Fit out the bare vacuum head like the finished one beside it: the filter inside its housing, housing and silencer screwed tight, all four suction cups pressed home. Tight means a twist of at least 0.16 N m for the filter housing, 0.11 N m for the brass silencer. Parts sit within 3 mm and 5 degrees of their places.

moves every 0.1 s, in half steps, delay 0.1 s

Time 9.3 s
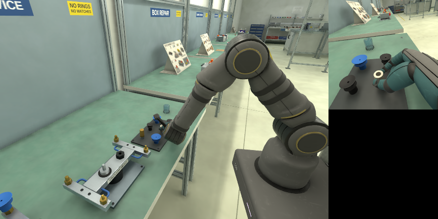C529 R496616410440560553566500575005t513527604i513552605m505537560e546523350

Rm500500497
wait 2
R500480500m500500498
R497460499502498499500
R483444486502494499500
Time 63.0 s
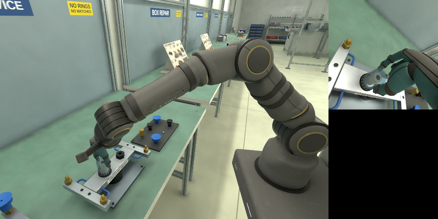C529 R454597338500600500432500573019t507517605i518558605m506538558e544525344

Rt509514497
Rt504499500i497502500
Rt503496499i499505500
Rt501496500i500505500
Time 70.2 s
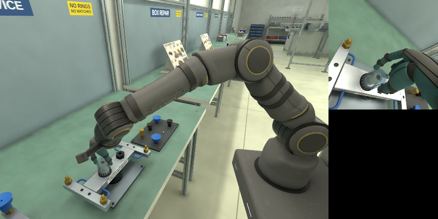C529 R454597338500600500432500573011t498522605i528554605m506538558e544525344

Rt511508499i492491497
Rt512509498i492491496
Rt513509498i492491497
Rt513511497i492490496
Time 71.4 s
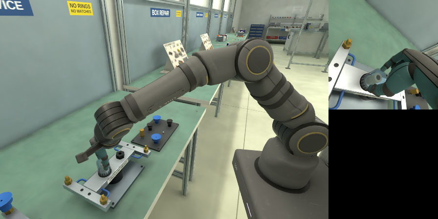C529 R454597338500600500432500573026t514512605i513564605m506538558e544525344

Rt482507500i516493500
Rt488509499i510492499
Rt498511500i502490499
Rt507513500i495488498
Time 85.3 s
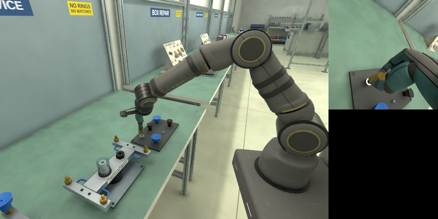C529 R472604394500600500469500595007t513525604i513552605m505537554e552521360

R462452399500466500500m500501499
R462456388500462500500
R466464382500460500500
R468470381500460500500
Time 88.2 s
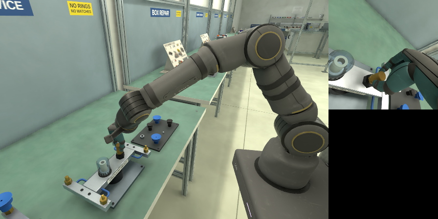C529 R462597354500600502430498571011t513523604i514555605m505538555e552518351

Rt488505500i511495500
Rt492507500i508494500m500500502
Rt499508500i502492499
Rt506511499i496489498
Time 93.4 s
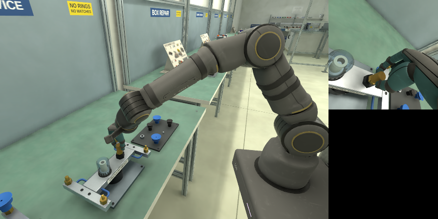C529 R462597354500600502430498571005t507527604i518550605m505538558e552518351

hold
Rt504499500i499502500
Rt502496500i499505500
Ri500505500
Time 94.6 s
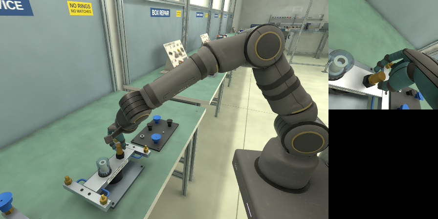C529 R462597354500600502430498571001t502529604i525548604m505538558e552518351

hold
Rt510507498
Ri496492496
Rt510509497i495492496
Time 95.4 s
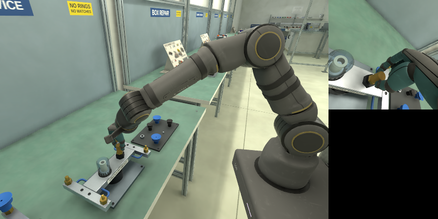C529 R462597354500600503430498571006t508526604i517551605m505538558e552518351

Rt504500500i497501500
Rt503497500i498504500
Rt502496500i499505500
Rt498497500i502504500
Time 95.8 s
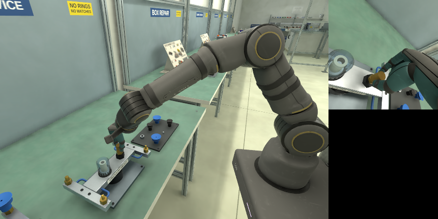C529 R462597354500600502430498571009t513524604i513553605m505538558e552518351

Rt492499500i507501500
Rt487503500i511497500
Rt487506500i511494500
Rt494507499i506493499
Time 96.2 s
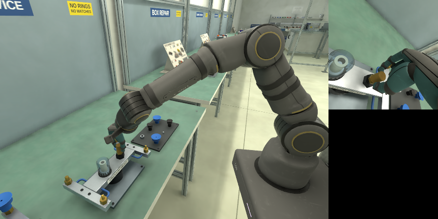C529 R462598354500600502430498571012t507522604i519556605m505538558e552518351

Rt502510499i499491498
Rt508512498i494488497
Rt509511498i494488496
Rt510507499i495492497
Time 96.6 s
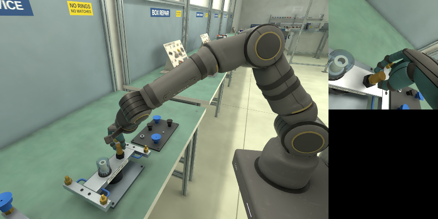C529 R462598354500600502430498571000t502530604i524547604m505538558e552518351

hold
Rt509506498
Rt509507497i495492496
Rt510508497
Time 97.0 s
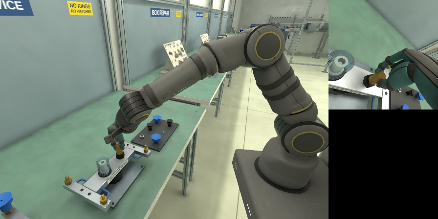C529 R462597354500600502430498571001t505530604i521548605m505538558e552518351

Rt510509497i495491496
Rt509510496i496490496
Rt508512496
hold
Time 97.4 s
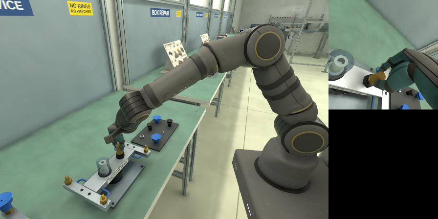C529 R462597354500600502430498571006t510526604i515551605m505538558e552518351

Rt502498500i499502500
Rt501495500i499505500
Rt500495500i501505500
Rt495497500i505502500
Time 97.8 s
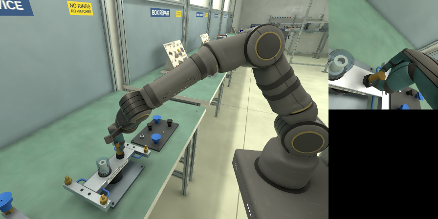C529 R462597354500600502430498571010t514524604i513554605m505538558e552518351

Rt489502500i510499500
Rt487505500i512495500
Rt491507500i509494500
Rt499509499i502492499
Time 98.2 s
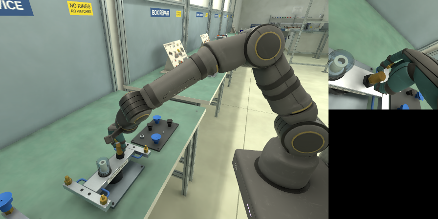C529 R462598354500600502430498571011t504523604i522555605m505538558e552518351

Rt506511498i496489497
Rt509512498i493487496
Rt510507499i495492497
Ri495492497
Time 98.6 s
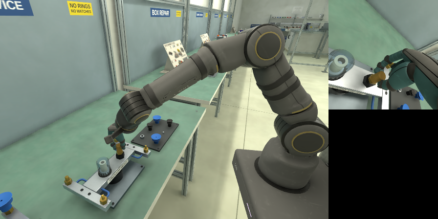C529 R462598354500600502430498571000t503530604i524547604m505538558e552518351

Rt510507498
Rt510508497i495492496
Rt510509497i495492496
Rt511510497i495491496
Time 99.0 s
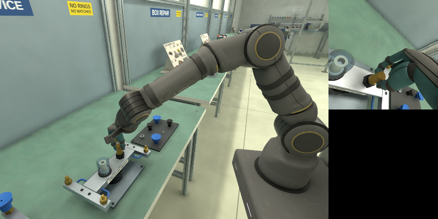C529 R462597354500600503430498571003t505528604i521548605m505538558e552518351

Rt510511496i496490496
Rt509512496i497489496
hold
Rt504499500i498502500
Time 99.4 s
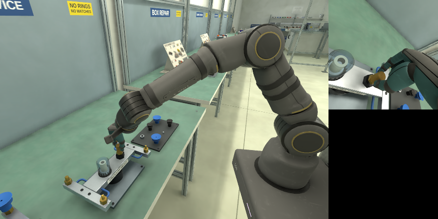C529 R462598354500600502430498571006t511526604i515551605m505538558e552518351

Rt503496500i499504500
Rt502496500i499505500
Rt497497500i503503500
Rt491500500i508500500
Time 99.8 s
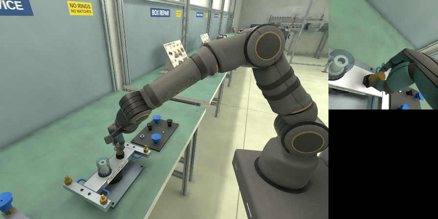C529 R462597354500600502430498571011t514523604i513555605m505538558e552518351

Rt487504500i512496500
Rt488506499i511494499
Rt495508499i505493499
Rt503510499i497490498
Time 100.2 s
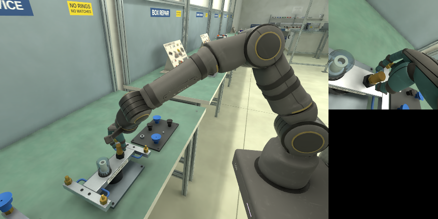C529 R462598354500600502430498571009t502524604i524553605m505538558e552518351

Rt509512499i493488497
Rt511508499
hold
Ri496492497
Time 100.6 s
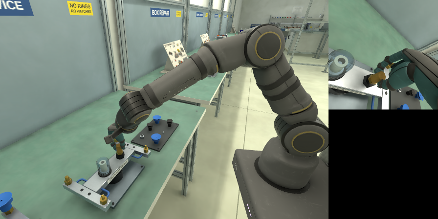C529 R462597354500600502430498571000t503530604i523547605m505538558e552518351

Rt510508498i495492496
Rt510508497
Rt511509497i495491496
Rt510510496i495490496
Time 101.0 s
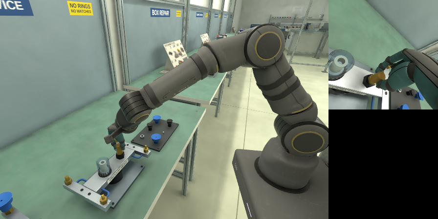C529 R462597354500600502430498571003t505528604i520549605m505538558e552518351

Rt510511496
hold
Rt504500500i498501500
R500500500t503497500i499503500
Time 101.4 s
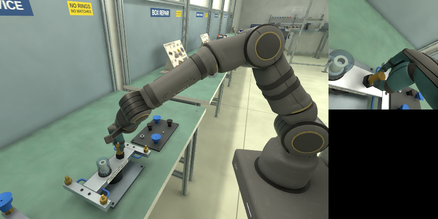C529 R462598354500600503430498571007t511525604i514551605m505538558e552518351

Rt503496500i499505500
Rt500497499i501504499
Rt493499500i506502500
Rt488502500i511498500
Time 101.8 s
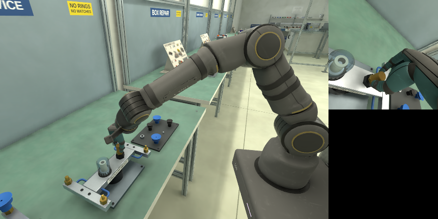C529 R462598354500600502430498571012t514522604i513556605m505538558e552518351

Rt487505500i512494500
Rt492507500i507493500
Rt500509499i500491498
Rt507512499i495489497
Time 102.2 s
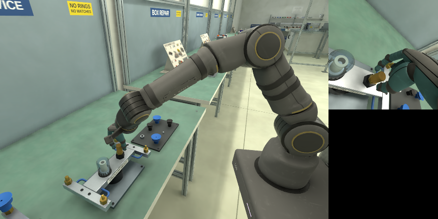C529 R462598354500600502430498571007t501525604i526552605m505538558e552518351

Rt509512498i493488496
Rt510507499i495492498
hold
Rt511507498i496492497
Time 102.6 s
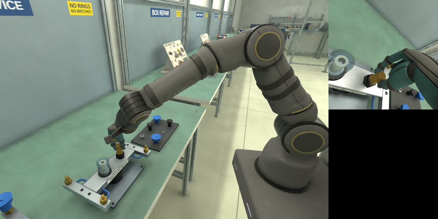C529 R462598354500600502430498571000t503530604i522547605m505538558e552518351

Rt510508497i495492496
Rt511509497
Rt510510496i495491495
Rt510511496i496490496
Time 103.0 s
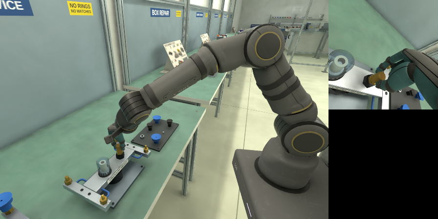C529 R462598354500600502430498571004t507527604i519550605m505538558e552518351

hold
Rt508513496
Rt503499500i498502500
Rt502496500i498505500
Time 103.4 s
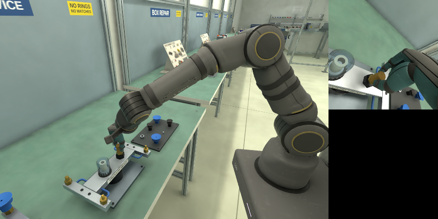C529 R462598354500600503430498571007t513526604i514552605m505538558e552518351

R498500501t500495500i499505500
Rt496497500i504503500
Rt490501500i509499500
Rt487505500i512495500
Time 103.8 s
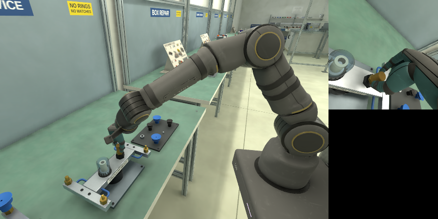C529 R461598354500600502430498571013t513521604i513556605m505538558e552519351

Rt490507499i510493499
Rt497508499i504492499
Rt505510499i497490498
Rt509512499i493488497
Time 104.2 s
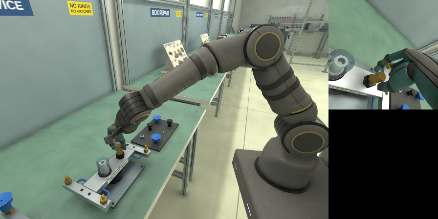C529 R461598354500600502430498571004t501527604i526550605m505538558e552519351

Rt510508499i494492497
Rt510507499
Rt510507498
R501500502t510508497i496492496
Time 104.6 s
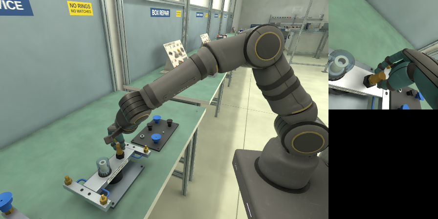C529 R461598354500600502430498571001t503529604i522548605m505538558e552519351

Rt510509497i495492496
Rt511510497
Rt510511496i495490496
Rt509512496
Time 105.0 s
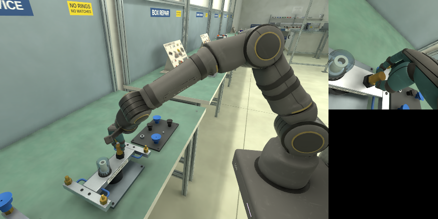C529 R462598354500600502430498571005t507526604i518550605m505538558e552519351

hold
Rt503500500i499501500
Rt502497500i499504500
Rt502496500i500505500
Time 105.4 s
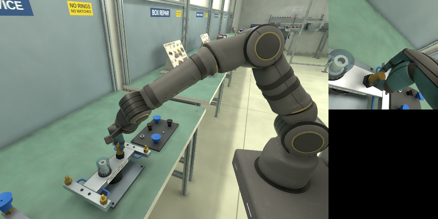C529 R462598354500600502430498571007t513525604i513552605m505538558e552519351

Rt498497500i502504500
Rt492499500i507501500
Rt487503500i511497500
Rt488506500i512494500
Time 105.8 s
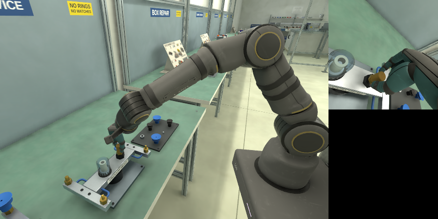C529 R462598354500600502430498571013t511521604i515556605m505538558e552519351

Rt494507499i507493499
Rt502510499i499491498
Rt508512498i494488497
Rt509511498i493488497
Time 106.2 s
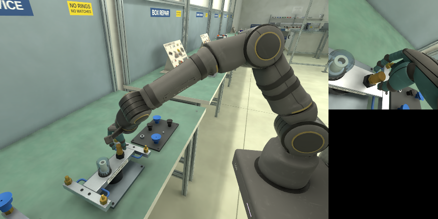C529 R462598354500600502430498571003t501528604i526549604m505538558e552519351

Rt510507499i495492498
Ri495492497
Rt510507498i495492496
Rt510508497
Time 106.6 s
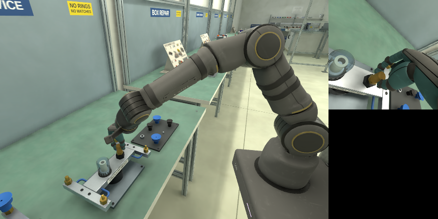C529 R462598354500600502430498571001t504529604i522548605m505538558e552518351

Rt511509496i496491495
Rt511511496i496491496
Ri496490496
Rt509512496
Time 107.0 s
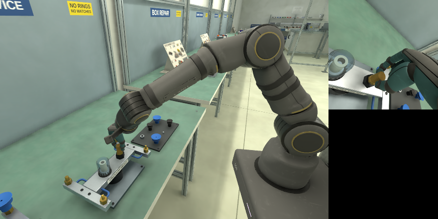C529 R462598354500600503430498571005t508526604i518550605m505538558e552519351

hold
Rt503498500i498503500
Rt502496500i498505500
Rt500496500i499505500
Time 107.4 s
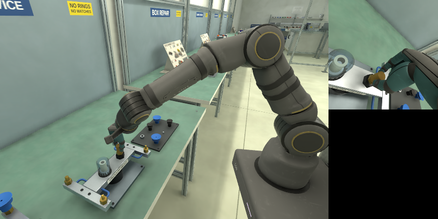C529 R462598354500600503430498571008t513525604i514552605m505538558e552519351

Rt495498500i505502500
Rt489501500i510499500
Rt487505500i512495500
Rt491507499i509494499
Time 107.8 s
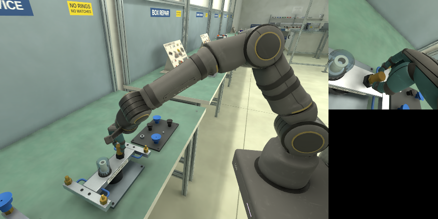C529 R462598354500600502430498571013t509522604i518556605m505538558e552519351

Rt499509499i502492499
Rt506511499i496489498
Rt509512498i493488496
Rt510507499i495492497
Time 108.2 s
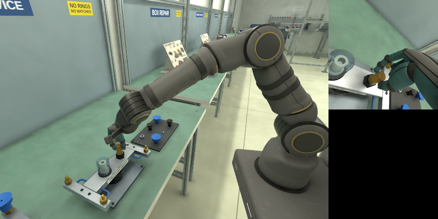C529 R462598354500600503430498571000t502530604i524547605m505538558e552519351

hold
Rt510507498i495492496
Rt510508497
Rt511509497i495492496
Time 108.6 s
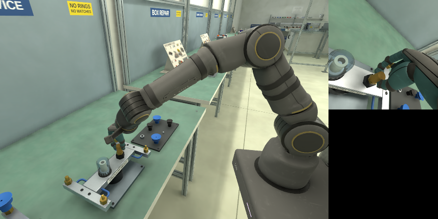C529 R462598354500600502430498571002t504529604i522548605m505538558e552519351

Ri496491496
Rt510511496i496490496
Rt509512496
hold
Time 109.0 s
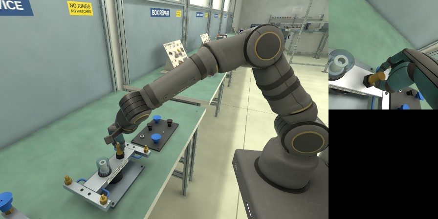C529 R462598354500600502430498571006t509526604i517551605m505538558e552519351

Rt504499500i498502500
Rt503496500i498505500
Rt502496500
Rt497497500i502503500
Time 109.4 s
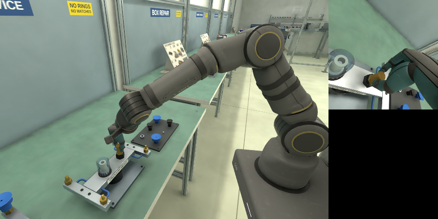C529 R462598354500600502430498571009t513524604i513554605m505538558e552519351

Rt491500500i508500500
Rt487504500i512496500
Rt488506500i511494500
Rt495508499i505493499
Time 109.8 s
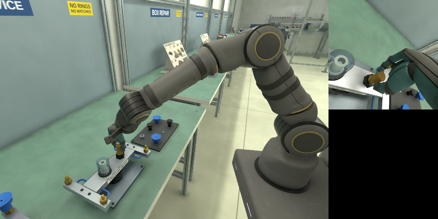C529 R462598354500600502430498571012t506522604i520555605m505538558e552519351

Rt504510499i498490498
Rt509512498i494488496
Rt511508499i494491497
hold
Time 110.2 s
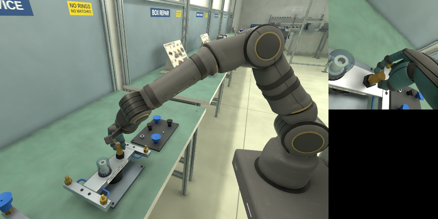C529 R462598354500600503430498571000t503530604i524547604m505538558e552519351

hold
Rt510508498i496492497
Rt510508497i495492496
Rt511509496i495491496
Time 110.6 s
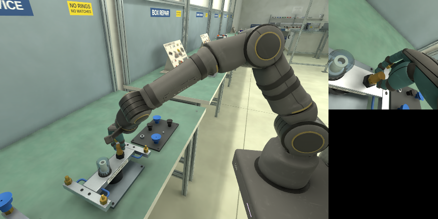C529 R462598354500600502430498571002t504529604i522548605m505538558e552518351

Rt511510496i495491496
hold
R500500500t509512496i498489496
Rt504500500i498501500
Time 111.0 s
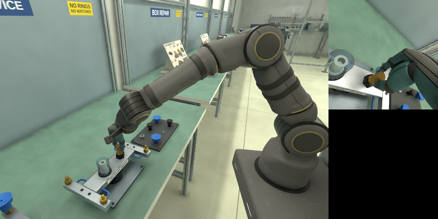C529 R462598354500600502430498571006t510526604i515551605m505538558e552519351

Rt503497500i498503500
Rt502496500i499505500
Rt500497500i501504500
Rt493499500i506502500
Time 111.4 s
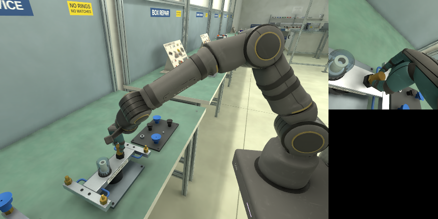C529 R462598354500600502430498571011t514523604i513554605m505538558e552519351

Rt489502500i511498500
Rt487506500i512494500
Rt492507499i507493499
Rt500509499i500491498
